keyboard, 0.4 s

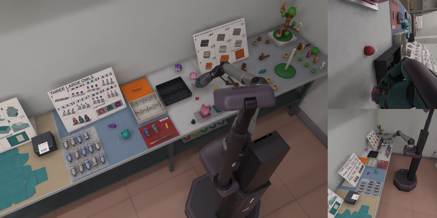R 172 1478 1263, -47 77 44, -68 0 -74, 0, tips 15 36 124, 16 57 126, 7 44 70, -10 40 61, -21 39 56. Base. Camera 1526, -4 81 58, 100 5 0

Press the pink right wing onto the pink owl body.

> r6 middle 0 0 -1 ring 0 0 -1 little -1 1 -1
